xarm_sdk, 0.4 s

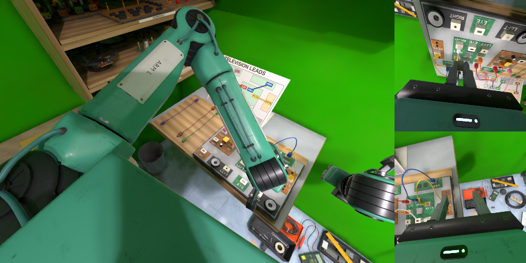R 528 -227 228, 63 -12 -76, -18 -98 0, 54. L 451 -30 181, 50 -10 -86, 19 98 0, 13. Base. Head 32 50. Camera 121 40 708, 54 34 -77, 53 -85 0
right.set_servo_cartesian([527.6, -227.4, 227.6, -179.8, -40.2, -10.8])
right.set_gripper_position(415)
left.set_servo_cartesian([451.3, -30.4, 180.8, 179.9, 30.8, 169.1])
left.set_gripper_position(97)
base.move(0.0, 0.0, 0.0)
head.move(32.1, 49.8)

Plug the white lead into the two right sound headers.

right.set_servo_cartesian([536.3, -277.6, 248.5, -180.1, -39.7, -10.5])
left.set_servo_cartesian([434.1, -54.3, 124.1, 179.9, 37.6, 169.1])
left.set_gripper_position(0)
base.move(0.1, -0.1, 0.0)
head.move(32.1, 49.7)
